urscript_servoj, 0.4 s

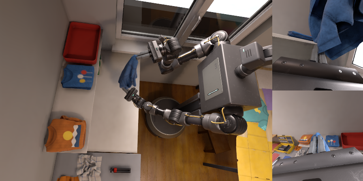R joints 42 -11 -19 130 3 -93 2, 587 -65 702, 92 34 -18, 35 -94 0, 4. L joints 22 -10 -22 43 -9 44 -4, 646 -40 288, 79 -48 38, -52 -86 0, 3. Torso joints 945. Base. Camera 677 399 1434, -12 -34 -93, -99 -6 14
servoj([0.7385, -0.1865, -0.3281, 2.2721, 0.0536, -1.6319, 0.0340]) # right
rq_move(245) # right
servoj([0.3877, -0.1743, -0.3826, 0.7537, -0.1652, 0.7735, -0.0749]) # left
rq_move(249) # left
set_torso([0.945])
set_base([0.000, 0.000, 0.0000])

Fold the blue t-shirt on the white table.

servoj([0.7002, -0.1997, -0.3030, 2.3009, 0.0793, -1.5876, -0.0359]) # right
rq_move(241) # right
servoj([0.3243, -0.1385, -0.4031, 0.9005, -0.1015, 0.6798, -0.1129]) # left
rq_move(253) # left
set_base([0.000, 0.000, -0.0001])
